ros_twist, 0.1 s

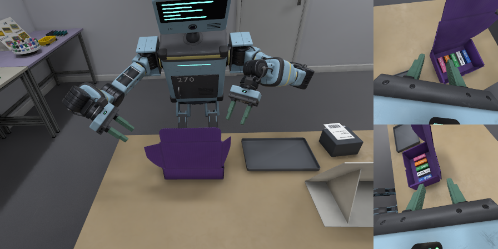R 654 -237 250, 8 73 -68, 99 -16 -5, 49. L 578 167 246, 59 -38 -71, -52 -85 3, 49. Base. Camera 1321 47 782, -80 -8 -60, -5 100 -6

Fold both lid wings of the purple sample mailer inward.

right_twist: {linear: {x: 0.049, y: 0.135, z: -0.130}, angular: {x: 0.00, y: 0.13, z: 0.00}}
right_gripper: {position: 0.049}
left_twist: {linear: {x: 0.116, y: -0.052, z: -0.106}, angular: {x: -0.01, y: 0.12, z: -0.17}}
left_gripper: {position: 0.049}
cmd_vel: {linear: {x: 0.000, y: 0.000}, angular: {z: 0.00}}
